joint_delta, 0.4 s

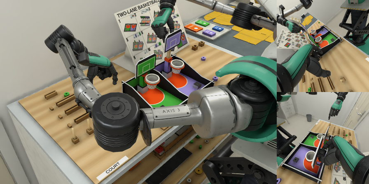R joints 88 23 -65 55 117 -102 -43, 514 -77 199, -45 0 -89, -2 100 1, 10, tips 14 29 124, 16 63 126, 7 45 63, -10 43 56, -22 41 50. L joints 97 64 -82 82 126 -94 -75, 473 304 185, -6 1 -100, 13 99 0, 50, tips 15 -2 125, 15 -91 125, 6 -44 74, -10 -41 65, -22 -39 60. Torso joints 257. Base. Camera -109 700 707, 57 -54 -62, -69 -72 0

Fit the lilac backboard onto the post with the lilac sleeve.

R498499499498499502497490t503512497i502489497m500500500r500500500l500500500 L500500500500500500500499t500499500i500501500m500500500r500500500l500500500 B500500500
